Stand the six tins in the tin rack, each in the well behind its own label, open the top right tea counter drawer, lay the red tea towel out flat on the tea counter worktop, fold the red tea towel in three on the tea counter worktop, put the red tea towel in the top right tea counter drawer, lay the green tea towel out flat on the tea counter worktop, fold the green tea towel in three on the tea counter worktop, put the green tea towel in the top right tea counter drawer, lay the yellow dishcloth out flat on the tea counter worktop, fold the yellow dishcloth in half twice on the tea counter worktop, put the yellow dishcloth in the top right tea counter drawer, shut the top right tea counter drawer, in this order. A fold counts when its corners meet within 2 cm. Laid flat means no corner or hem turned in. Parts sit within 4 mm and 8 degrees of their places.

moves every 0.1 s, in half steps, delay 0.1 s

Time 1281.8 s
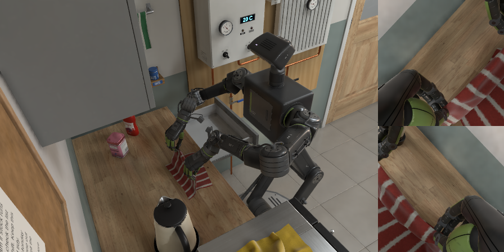C539 R461749516495600495428493431000t517546621i520559625m504556624r487554622l472555609e487735605 L481747473493600499598507517000t515456622i519443625m503444625r487449622l473447609e552678417

R523508517503500499500 L519512514
R523508517 L520512513
R524510515 L520512510
R523512512501500498500 L519512507
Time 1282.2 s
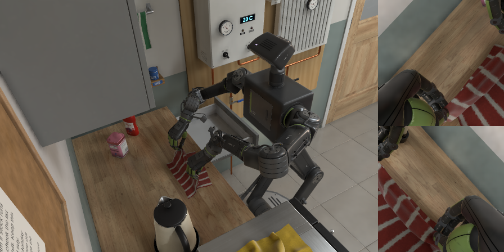C539 R465751520496600496428494431000t517546621i520559625m504556624r487554622l472555609e489736608 L485750475493600499598507517000t515456622i519443625m503444625r487449622l473447609e551680417

R522514509 L521514508
R522516509501500498500 L519516507
R522518509 L518516509
R521516508503500499500 L518516509
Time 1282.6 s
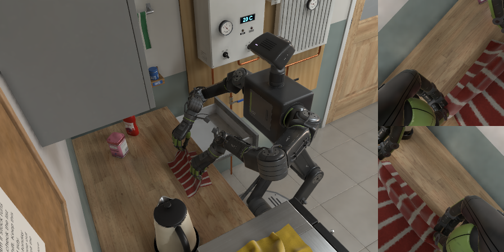C539 R470755522497600497428496431000t517546621i520559625m504556624r487554622l472555609e492737611 L488754477493600499598507517000t515456622i519443625m503444625r487449622l473447609e551683417

R521518508504500498500 L518516509
R519518507e506500513 L517518506e496508502
R518520509501500498500 L516518505e496508502
R516518508 L515516507e494508501
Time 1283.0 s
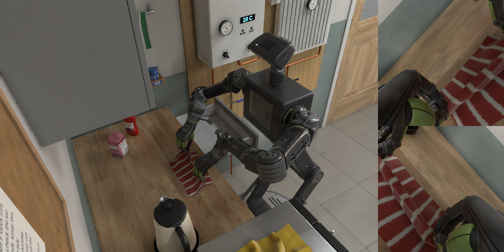C539 R474759524498600499428497431000t517546621i520559625m504556624r487554622l472555609e493738614 L492758479493600499598507517000t515456622i519443625m503444625r487449622l473447609e550685418

R511510505 L511510505e497510501
Le500504500
hold
R503496499
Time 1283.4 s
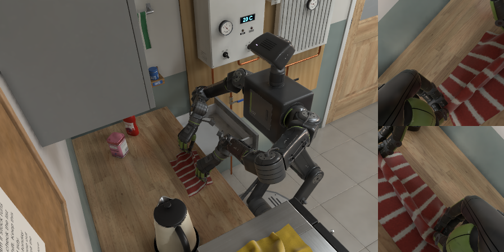C539 R475762525498600499428498431000t517546621i520559625m504556624r487554622l472555609e494738615 L493760479493600499598507517000t515456622i519443625m503444625r487449622l473447609e550686418

hold
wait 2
L501500498
hold
hold
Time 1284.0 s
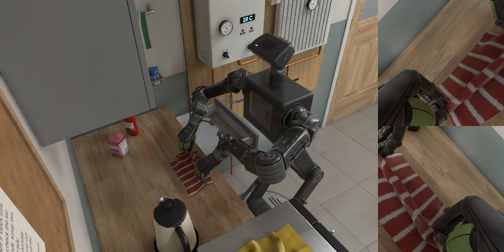C539 R475762525498600499428498431000t517546621i520559625m504556624r487554622l472555609e494738615 L493760479493600499598507517000t515456622i519443625m503444625r487449622l473447609e550686418

hold
R493484493 L496484495
R481468488 L488470493
R476464485499500502500 L483466489
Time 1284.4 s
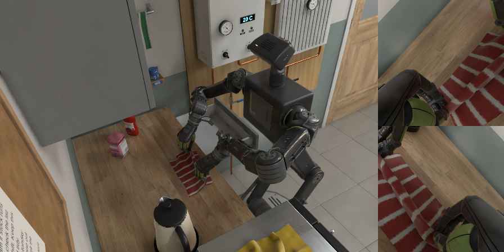C539 R473759523498600499428498431000t517546621i520559625m504556624r487554622l472555609e492737613 L491757478493600499598507517000t515456622i519443625m503444625r487449622l473447609e550684417

R476466485 L483468489
R475470484 L481470488
R475472484497500501500 L480472487e504478500
R473476483 L478476486
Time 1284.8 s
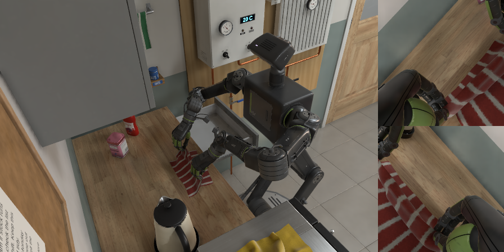C539 R467753520498600498428497431000t517546621i520559625m504556624r487554622l472555609e488735608 L487751476493600499598507517000t515456622i519443625m503444625r487449622l473447609e552680417

R471478482 L476476485
R468478480499500502500 L475480484
R467478482 L473480483
R467482482 L475480484
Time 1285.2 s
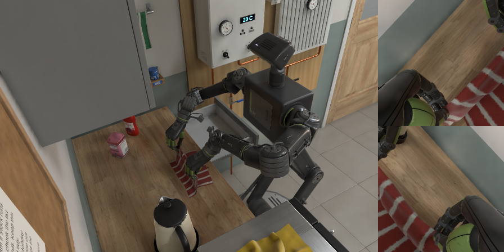C539 R460748516497600497428496431000t517546621i520559625m504556624r487554622l472555609e485733603 L481747473493600499598507517000t515456622i519443625m503444625r487449622l473447609e552678417

R467484482499500502500 L473482483
R465486481 L470484484
R462486478 L468488483e493492507
R458488476 L467488482
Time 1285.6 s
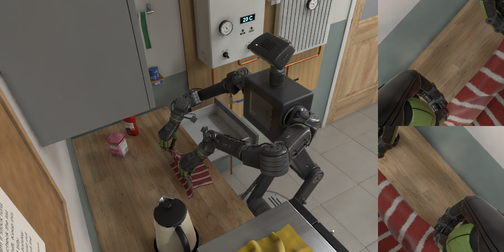C539 R451746512497600497428496431000t517546621i520559625m504556624r487554622l472555609e483732598 L474744469493600499598507517000t515456622i519443625m503444625r487449622l473447609e552677418

R455488477 L463488479
R455490477 L463490479
R459490479 L465492481
R468490483 L472492485
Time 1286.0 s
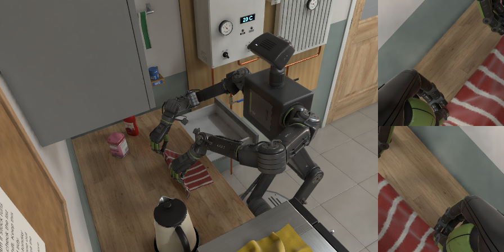C539 R441744507497600497428496431000t517546621i520559625m504556624r487554622l472555609e480729591 L465742465493600499598507517000t515456622i519443625m503444625r487449622l473447609e550677420

R479492489 L480492490
R499494497 L497492498
R518496509 L513494506
R533496518 L528496512
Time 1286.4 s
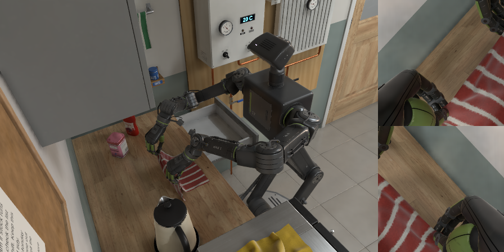C539 R440743506497600497428495431000t517546621i520559625m504556624r487554622l472555609e480729590 L464742464493600499598507517000t515456622i519443625m503444625r487449622l473447609e549677420

R543498522 L536496518e509490496
R544500520 L538500519
R541502521 L536504518
R539504520 L533506516
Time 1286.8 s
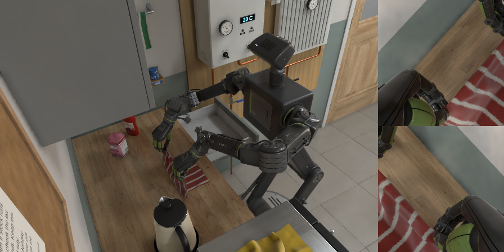C539 R448743510496600496428495431000t517546621i520559625m504556624r487554622l472555609e481731595 L471742468493600499598507517000t515456622i519443625m503444625r487449622l473447609e551676419

R537508516 L531506515
R524504510 L521504508
hold
hold
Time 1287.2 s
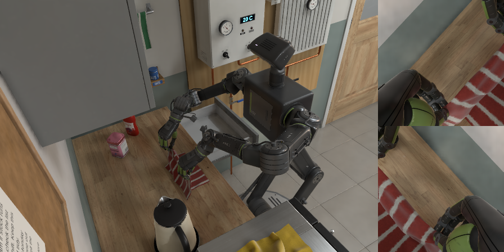C539 R453745513496600496428495431000t517546621i520559625m504556624r487554622l472555609e483732599 L475743469493600499598507517000t515456622i519443625m503444625r487449622l473447609e552676418

L502498501
R503498499
hold
hold
L503496502
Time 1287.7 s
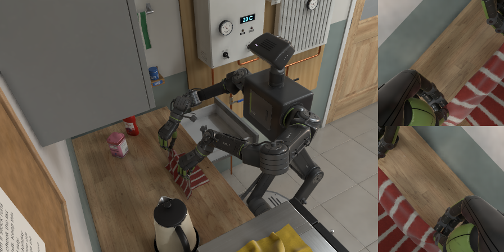C539 R453745513497600497428495431000t517546621i520559625m504556624r487554622l472555609e483732598 L475743470493600499598507517000t515456622i519443625m503444625r487449622l473447609e552676418

hold
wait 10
R496498507 L499498506
R490498513 L493498515
R485498517 L491500518
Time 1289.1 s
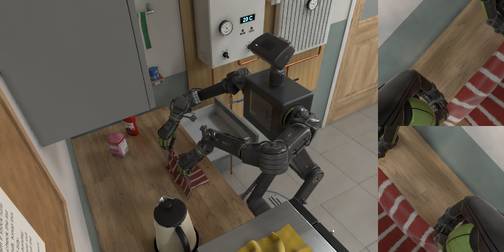C539 R452745513497600497428495431000t517546621i520559625m504556624r487554622l472555609e483732599 L475743471493600499598507517000t515456622i519443625m503444625r487449622l473447609e552676418

R485496517 L490500520
R485496517499502502500 L489498517
R486498515 L492498516e483496515
R486498515 L492500516e483496515
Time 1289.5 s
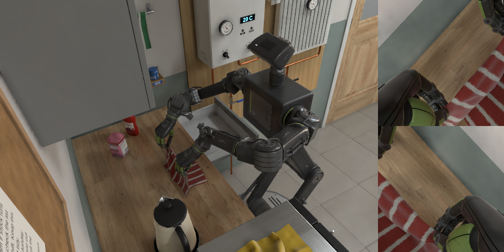C539 R448745517496600496427495432000t517546621i520559625m504556624r487554622l472555609e484731602 L472743475493600499598507517000t515456622i519443625m503444625r487449622l473447609e547676422

R487496513 L492498516
L496498510
R501498503
hold
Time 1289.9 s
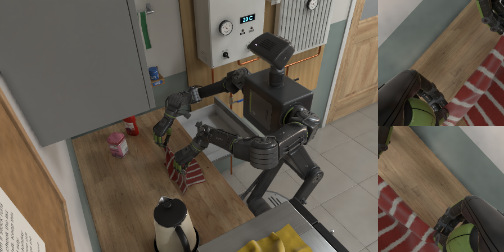C539 R446745519496600496427494432000t517546621i520559625m504556624r487554622l472555609e484730604 L470743477493600499598507517000t515456622i519443625m503444625r487449622l473447609e545676424

hold
hold
hold
L501498498
hold
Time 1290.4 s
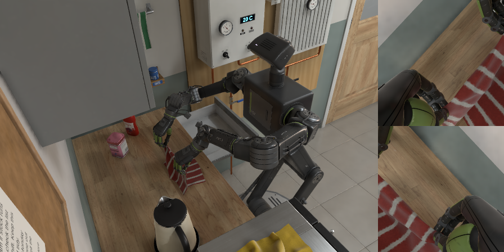C539 R446745519496600496427494432000t517546621i520559625m504556624r487554622l472555609e484730604 L470743477493600499598507517000t515456622i519443625m503444625r487449622l473447609e545676424

hold
L504498498
hold
L503498499500502500500
hold
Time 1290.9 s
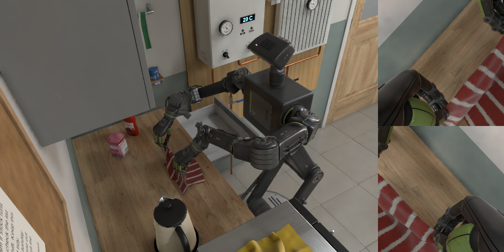C539 R446745519496600496427494432000t517546621i520559625m504556624r487554622l472555609e484730604 L470743477493600499598507516000t515456622i519443625m503444625r487449622l473447609e545676424

R508498495 L506500494
R519500488 L512502484
R524504484 L514506478
R522506483503498499500 L514508478
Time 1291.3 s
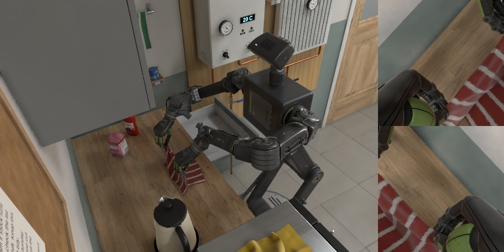C539 R448745518496600496427494432000t517546621i520559625m504556624r487554622l472555609e484731603 L471744475493600499598507516000t515456622i519443625m503444625r487449622l473447609e547677422

R517510485 L509514482
R511516486 L505518484499500497500
R507522488501500498500 L503522488
R504524493 L501522491
